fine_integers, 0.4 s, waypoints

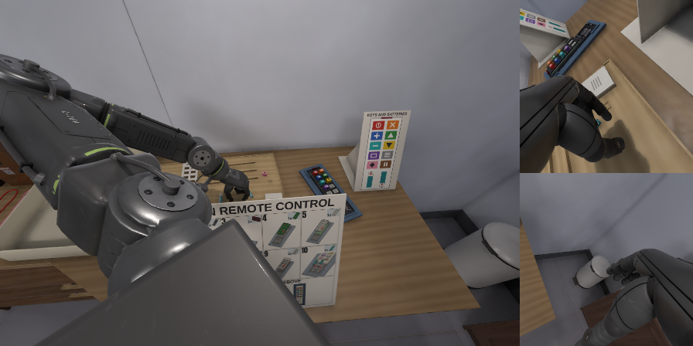R 505 -160 380, 0 0 -100, 100 0 0, 81, tips 13 -10 103, 18 89 104, 3 89 105, -11 90 102, -24 88 86. L 259 388 62, -11 -1 -99, -86 50 9, 14, tips 13 -21 104, 13 -58 106, 5 -36 62, -8 -34 55, -18 -33 49. Base. Head 53 49. Camera 99 63 600, 39 52 -76, 80 -61 0
50513,-16017,37969,-22221,-22189,29,8060,1254,-1028,10332,1775,8899,10427,330,8948,10526,-1055,8990,10218,-2367,8784,8576,25914,38806,6220,15179,-26341,-710,1407,1264,-2058,10430,1271,-5838,10557,485,-3613,6190,-787,-3358,5506,-1819,-3298,4944,0,0,0,9204,8609

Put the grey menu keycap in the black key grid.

50499,-16033,37974,-22219,-22187,29,8060,1253,-1026,10332,1776,8898,10428,330,8947,10526,-1056,8989,10218,-2368,8783,8577,10097,45810,5820,13153,-28140,-288,1381,1283,-2105,10439,1258,-5826,10556,479,-3616,6202,-791,-3361,5512,-1810,-3298,4950,5,25,4,9202,8609
